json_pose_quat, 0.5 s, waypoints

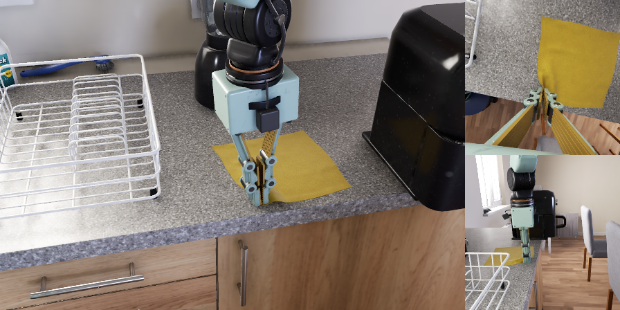R 702 401 933, 7 1 -100, 99 12 7, 2. Camera 495 -264 1504, 19 80 -58, 97 -22 1
{"arm": {"position": [0.702, 0.401, 0.933], "rotation": [0.024, 0.663, 0.747, 0.025], "gripper": 0.002}}

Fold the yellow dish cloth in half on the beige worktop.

{"arm": {"position": [0.707, 0.401, 0.956], "rotation": [0.027, 0.663, 0.747, 0.032], "gripper": 0.000}}
